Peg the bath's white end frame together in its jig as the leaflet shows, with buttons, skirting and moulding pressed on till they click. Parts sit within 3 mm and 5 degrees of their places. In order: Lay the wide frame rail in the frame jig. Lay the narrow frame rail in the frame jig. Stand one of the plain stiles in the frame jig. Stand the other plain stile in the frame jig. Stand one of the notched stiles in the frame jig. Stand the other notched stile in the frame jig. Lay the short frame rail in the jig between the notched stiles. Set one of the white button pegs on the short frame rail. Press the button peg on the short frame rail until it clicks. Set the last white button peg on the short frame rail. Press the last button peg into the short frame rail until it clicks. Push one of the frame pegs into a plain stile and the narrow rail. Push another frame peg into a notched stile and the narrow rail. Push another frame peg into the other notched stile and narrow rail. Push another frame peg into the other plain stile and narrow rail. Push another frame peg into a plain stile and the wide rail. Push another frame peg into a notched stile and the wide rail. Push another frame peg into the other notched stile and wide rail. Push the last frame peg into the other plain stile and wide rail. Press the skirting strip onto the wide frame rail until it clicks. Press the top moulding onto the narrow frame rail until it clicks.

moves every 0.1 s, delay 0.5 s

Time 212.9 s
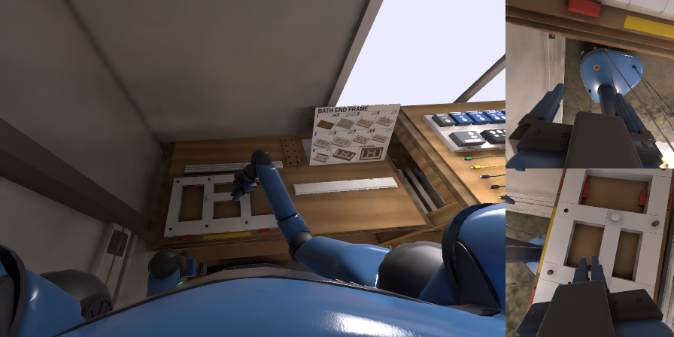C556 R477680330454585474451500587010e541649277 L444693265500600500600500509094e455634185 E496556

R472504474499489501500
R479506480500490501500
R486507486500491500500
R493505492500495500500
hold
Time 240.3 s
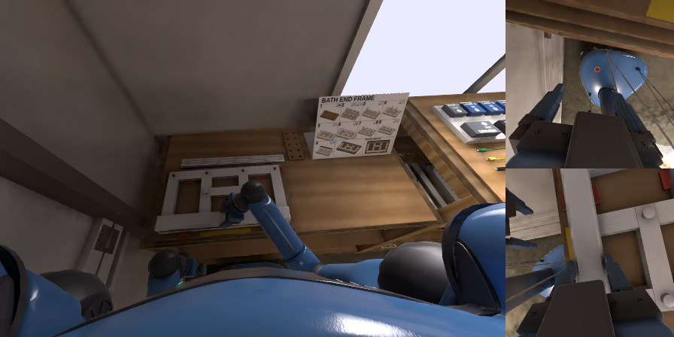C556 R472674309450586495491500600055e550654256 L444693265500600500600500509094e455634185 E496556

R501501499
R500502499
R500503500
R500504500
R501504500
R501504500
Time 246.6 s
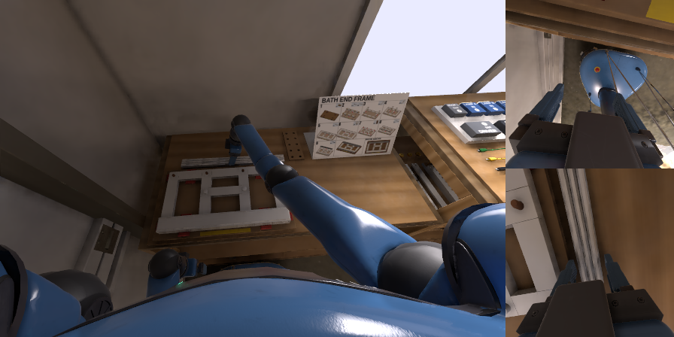C556 R474684388474597498493500600054e523615318 L444693265500600500600500509094e455634185 E496556

R500500500500500500490
R500500500500500500490
R500500500500500500490
hold
hold
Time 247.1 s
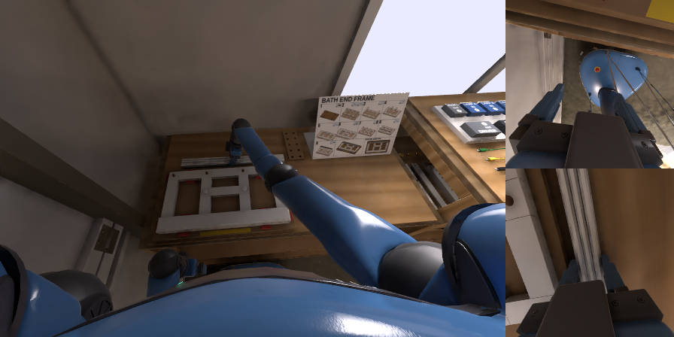C556 R474687388474597499493499600044e522614318 L444693265500600500600500509094e455634186 E496556

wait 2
R500486499
R499473496
R494469483
R489473467
R486479459499499500500
R486485461499498501500
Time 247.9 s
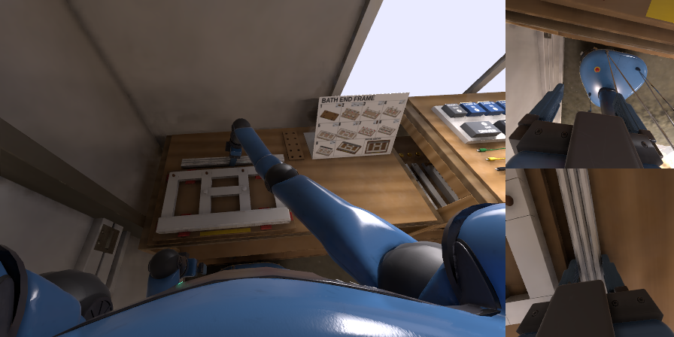C556 R474685388474597499493500600044e523616317 L444693265500600500600500509094e455634185 E496556

R488493468
R491499477499498500500
R495500488
hold
R500499499
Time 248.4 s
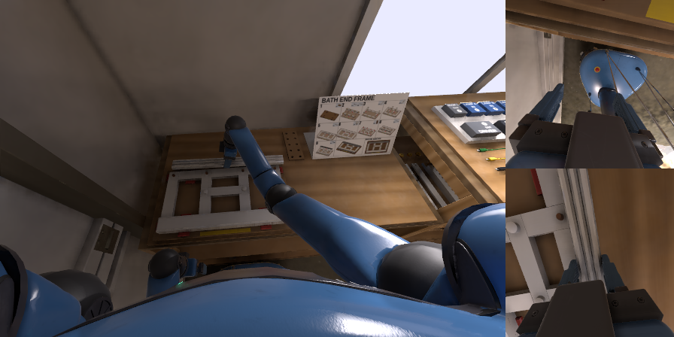C556 R468672372474597499492499600044e523629305 L444693265500600500600500509094e455635186 E496556

hold
R500499500
R500502500501500501500
R499505500
R500506500500500501500
R500504500
hold
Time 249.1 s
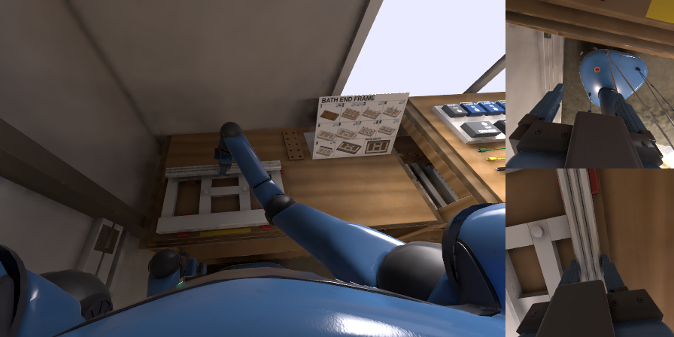C556 R466672366474597497490500600044e523632301 L444693265500600500600500509094e455634185 E496556

hold
hold
R500499499
R500500499500500499500
R500502500
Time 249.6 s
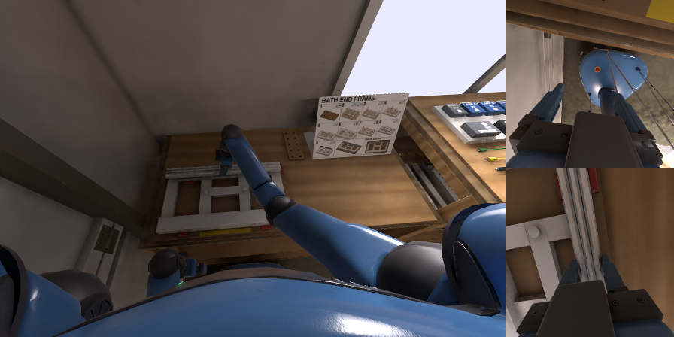C556 R466675366473596498490500600044e524632300 L444693265500600500600500509094e455634185 E496556

R500503500
R501503500
R501504499
R500505499
R499504499
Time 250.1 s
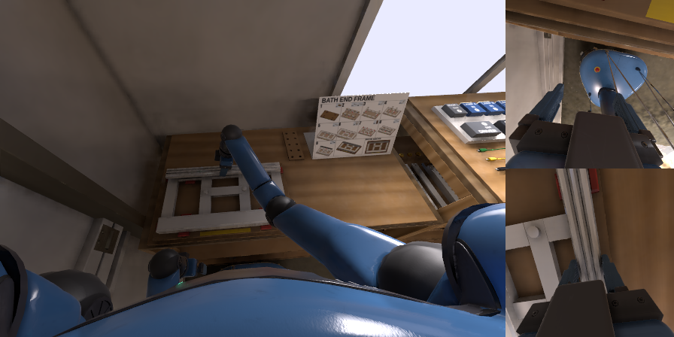C556 R466675366474596498490500600044e523632300 L444693265500600500600500509094e455634185 E496556

R500503499
R500503499
hold
hold
R499504499
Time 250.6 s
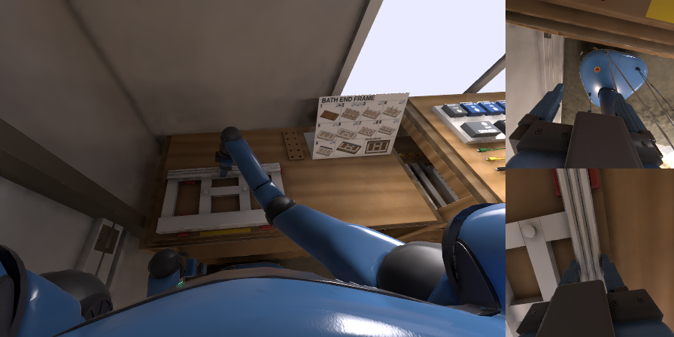C556 R466678366474597498490500600044e523632300 L444693265500600500600500509094e455634185 E496556

R499506499
R499507499
hold
R500504499
R500500499
R500498499
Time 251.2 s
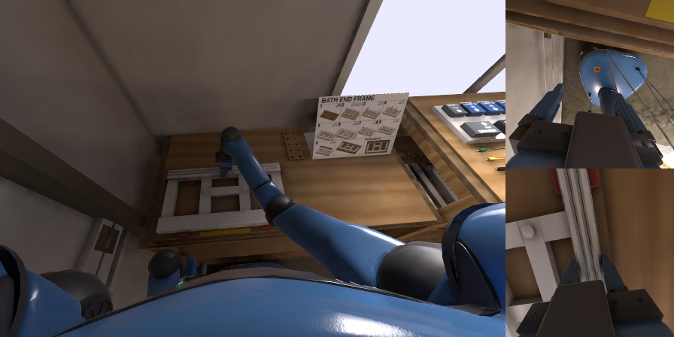C556 R466678366474597498490500600044e523632301 L444693265500600500600500509094e455634186 E496556

R500497499
R500496499
hold
hold
hold
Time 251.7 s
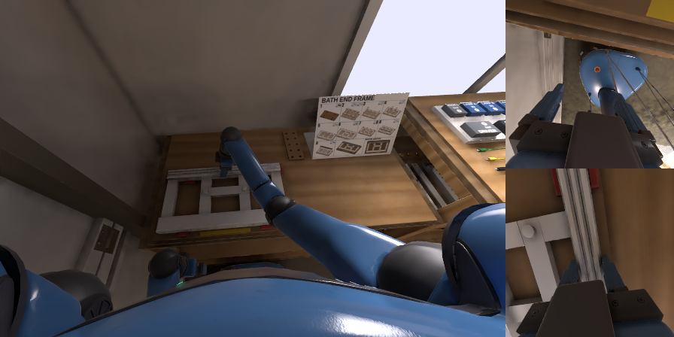C556 R466678366474597498490500600044e524633300 L444693265500600500600500509094e455634185 E496556

R500497500500500501514
R500497499500500501512
hold
R500498499
hold
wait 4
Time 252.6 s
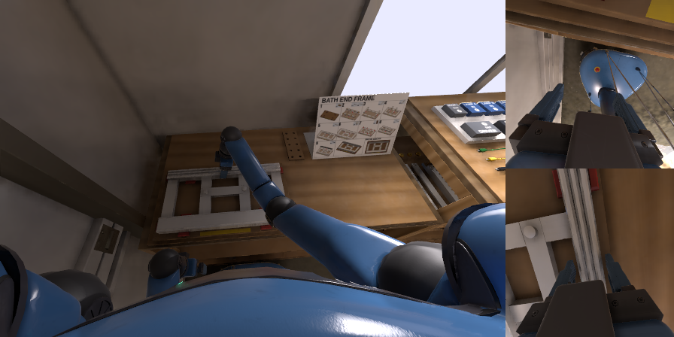C556 R466677366473596498490499600056e524633300 L444693265500600500600500509094e455634186 E496556

R501488500
R501476501
R500470501
R501469500
R500473500
